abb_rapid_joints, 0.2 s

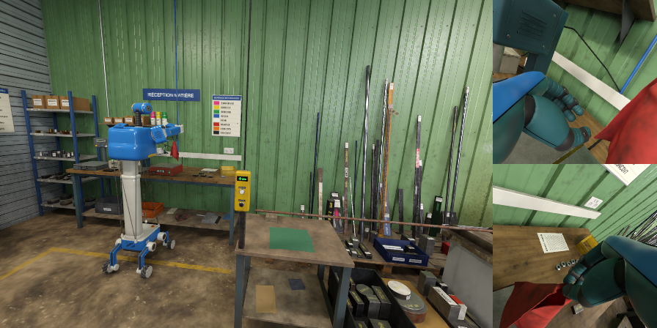R joints 95 33 -72 75 -116 110 -70, 657 -80 432, 0 0 -100, 55 -83 0, 0, tips 15 41 123, 21 54 125, 4 53 124. L joints 30 14 -57 107 -43 -94 146, 578 -3 275, 87 -33 -37, -38 -92 -9, 20, tips 16 -31 123, 21 -65 125, 4 -67 124. Torso joints 801. Base. Camera -1911 -1379 653, 98 13 -18, 14 -99 4
T_ROB_R: MoveAbsJ [95.1,33.5,-72.0,74.9,-116.2,110.3,-70.2], vmax, fine, tool0;
T_ROB_R: g_MoveTo 0.0;
T_ROB_R: Set_thumb [15.1,41.2,123.4];
T_ROB_R: Set_index [21.2,54.4,124.9];
T_ROB_R: Set_middle [4.0,52.5,123.6];
T_ROB_L: MoveAbsJ [29.7,13.9,-57.2,107.0,-43.4,-94.3,145.8], vmax, fine, tool0;
T_ROB_L: g_MoveTo 19.8;
T_ROB_L: Set_thumb [15.8,-31.1,123.4];
T_ROB_L: Set_index [21.2,-65.1,124.5];
T_ROB_L: Set_middle [3.8,-66.6,124.5];
Set_torso [800.7];
Set_base [0.0,0.0,0.0];

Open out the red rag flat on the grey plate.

T_ROB_R: g_MoveTo 0.6;
T_ROB_R: Set_thumb [16.7,53.5,118.8];
T_ROB_R: Set_index [20.3,44.7,121.0];
T_ROB_R: Set_middle [4.2,50.9,122.7];
T_ROB_L: MoveAbsJ [30.5,12.8,-56.5,103.4,-42.9,-92.3,146.9], vmax, fine, tool0;
T_ROB_L: g_MoveTo 15.6;
T_ROB_L: Set_thumb [15.2,-31.4,123.1];
T_ROB_L: Set_index [21.2,-63.8,124.5];
T_ROB_L: Set_middle [3.8,-65.7,124.7];
